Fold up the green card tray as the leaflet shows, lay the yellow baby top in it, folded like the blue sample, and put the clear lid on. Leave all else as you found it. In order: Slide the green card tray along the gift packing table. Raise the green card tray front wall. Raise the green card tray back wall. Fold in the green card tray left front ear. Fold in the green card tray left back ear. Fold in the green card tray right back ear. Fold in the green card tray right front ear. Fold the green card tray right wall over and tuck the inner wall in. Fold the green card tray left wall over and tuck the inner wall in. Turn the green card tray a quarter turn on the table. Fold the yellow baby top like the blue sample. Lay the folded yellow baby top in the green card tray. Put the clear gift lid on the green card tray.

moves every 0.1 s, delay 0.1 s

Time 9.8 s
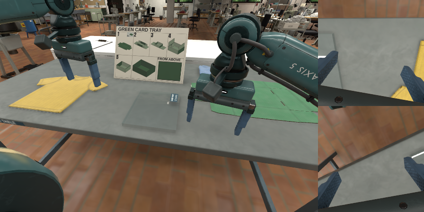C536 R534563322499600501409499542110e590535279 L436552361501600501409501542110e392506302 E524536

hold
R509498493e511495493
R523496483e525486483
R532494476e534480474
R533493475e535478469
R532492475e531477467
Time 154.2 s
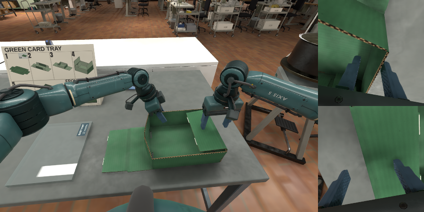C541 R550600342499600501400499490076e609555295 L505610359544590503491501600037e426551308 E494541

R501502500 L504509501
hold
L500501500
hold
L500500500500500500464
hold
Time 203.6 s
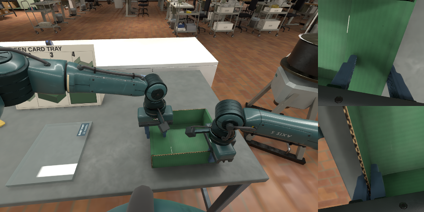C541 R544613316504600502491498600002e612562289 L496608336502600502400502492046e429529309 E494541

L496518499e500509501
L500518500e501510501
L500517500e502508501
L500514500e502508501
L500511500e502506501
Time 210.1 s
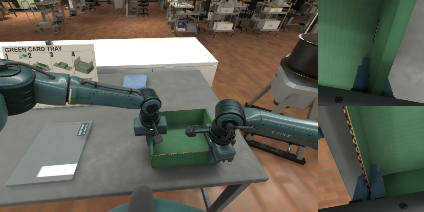C541 R544613316504600502491498600002e612562289 L492620335500600503400500492009e428535310 E494541

L502500499
L501496501
L500495501
L500491501
L500485500
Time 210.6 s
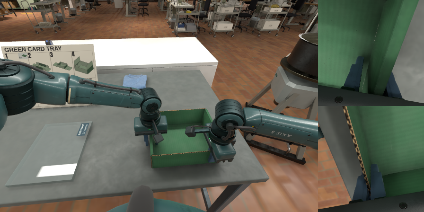C541 R544613316504600502491498600002e612562289 L492618335501600502400501492027e427534309 E494541

L499477501e497483498
L499470502
L499467501
L500468500
L500474500
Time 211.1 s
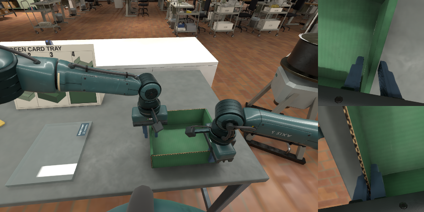C541 R544613316504600502491498600002e612562289 L492605335501600502400501492027e425526308 E494541

L500482500
L500491500
hold
hold
hold
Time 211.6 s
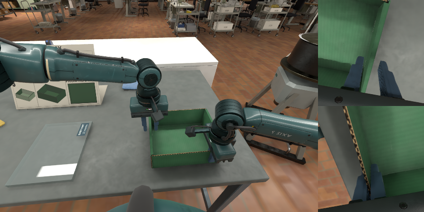C541 R544613316504600502491498600002e612562289 L492596335501600502400501492027e424522307 E494541

L501502501500500500474
L502502501
L502503501
L502503500
L501503500
L501504500
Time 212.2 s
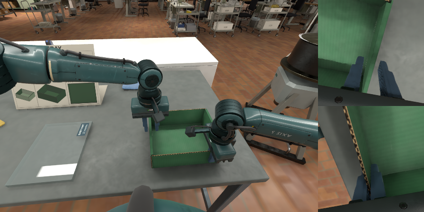C541 R544613316504600502491498600002e612562289 L493598335501600502400501492025e425523307 E494541

L500505501
L500505501
L500505500
L500505500
L500507500
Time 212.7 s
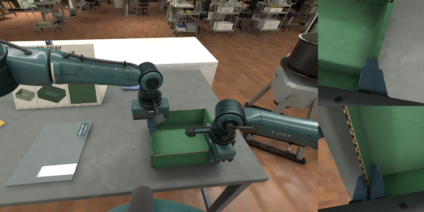C541 R544613316504600502491498600002e612562289 L493599335501600502400501492000e425524308 E494541

L500509500
L500510500
L499511500
L499511500
L499511500
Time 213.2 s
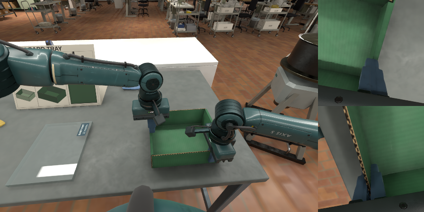C541 R544613316504600502491498600002e612562289 L493600335501600503400501492000e425524308 E494541

hold
hold
hold
L499505500
L499499500e500495499
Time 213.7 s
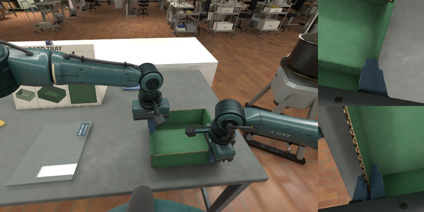C541 R544613316504600502491498600002e612562289 L493599335501600502400501492000e425524308 E494541

L500489498
L501478497
L501474496
L501478496
L500487497
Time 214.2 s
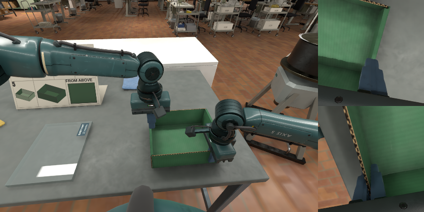C541 R544613316504600502491498600002e612562289 L493591333501600502400501492000e425520307 E494541

hold
hold
hold
L500494499500500501540
L501487496500500500540
L502484495500500500540
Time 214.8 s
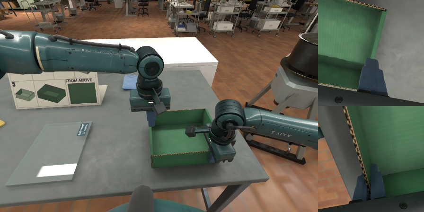C541 R544613316504600502491498600002e612562289 L493587333500600502400501492002e424517306 E494541

L502485495499500500539
L502485495e501489497
L501486495
L501491497
hold
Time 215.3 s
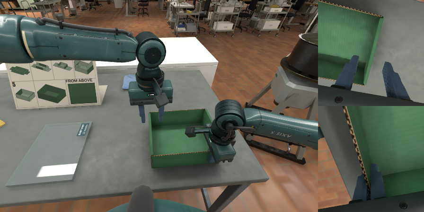C541 R544613316504600502491498600002e612562289 L494579330501600502400501492047e424513304 E494541

hold
hold
R499502499 L492501503502501500520
R499500500499498500500 L483501506504501501500
R498499502499495500500 L473500509507501501500
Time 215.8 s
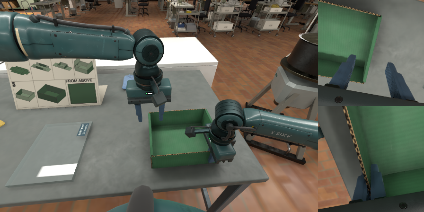C541 R544613315504600502490499600002e611562289 L490579330500600505400500493062e421512303 E494541

R498499505500492500500 L467499511509501501500
R497500510500488500500 L464499513509502501500
R496500514500485500500 L464500514509502502500e473496486
R495500515500483500500 L464501514509502502500e474497485
R493500516500482500500 L463501514509502502500e473499484
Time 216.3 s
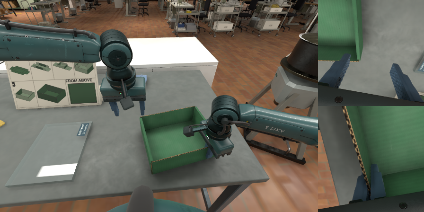C541 R542613321504600502467499595002e609562292 L472578337498598521400499496070e405510296 E494541

R492500516500482500500 L462500513509502502500
R491501517500483500500 L464499513509501501500
R491501518500483500500 L463499513509501501500
R489501518500483500500 L464499513509502502500
R488501518500482500500 L463499514509502502500
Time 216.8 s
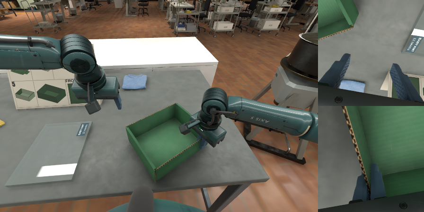C541 R537613331503600504439499579002e603562298 L452578345497593538400497499070e391512287 E494541

R487501518500482500500 L464500515509502502500e479504481
R486500518500483500500 L465500514509501502500
R485500518500483500500 L467500512509501501500
R483500518500483500500 L472501509508501501500
R481500518499483500500 L479500507506501501500
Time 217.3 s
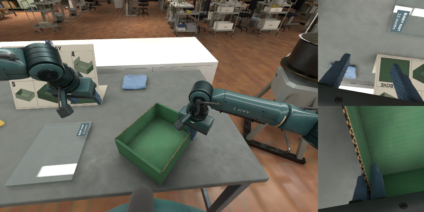C541 R529613341501600504416499555002e595562304 L434578352496585552400495501070e380517277 E494541

R480500518500482500500 L489499504
R480500517500482500500
R479500516500483500500 L500500500
R477501516500483500500
R476501516500483500500
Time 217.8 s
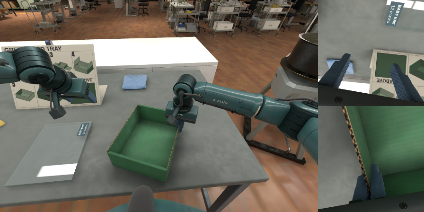C541 R517613351500600504403499525002e582560311 L431578353496584554400494502070e378518275 E494541

R474501516500482500500
R473501516500482500500
R472501515500483500500
R477501512500487500500
R484501508500490500500
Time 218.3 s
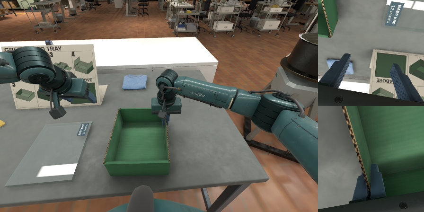C541 R504613358499600504400499496002e570559315 L431578353496584554400494502070e378518275 E494541

R492501504
hold
hold
R500501500499500500538 L500500500500500500460
L500500500500500500460
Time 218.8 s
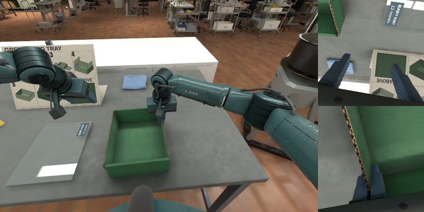C541 R501613360498600504401499490002e565558317 L431578353496584554400494502070e378518275 E494541

L500500501500500500460
R500500500 L500500500500500500460
L500500500500500500460
hold
hold
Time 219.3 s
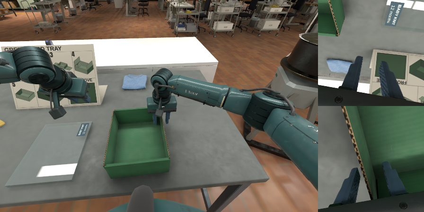C541 R501614360498600503401499490040e565558317 L431578353496584554400494502021e378518275 E494541

hold
hold
hold
R500498500
R500490500
R500480500
